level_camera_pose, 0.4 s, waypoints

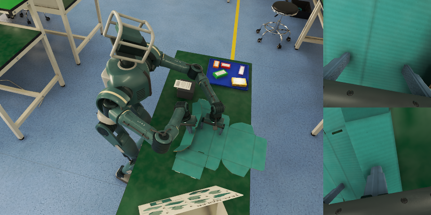R 207 1170 827, 33 94 -12, -87 35 34, 0. L 343 1200 860, 0 100 0, -93 0 37, 109. Base. Camera 1215, 2 76 65, 100 -3 0
R552793457533594488413535534000 L586800465500600500407500537109 B500500500

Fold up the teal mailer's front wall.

R531785453515598509408511537000 L585803465500600500407500538110
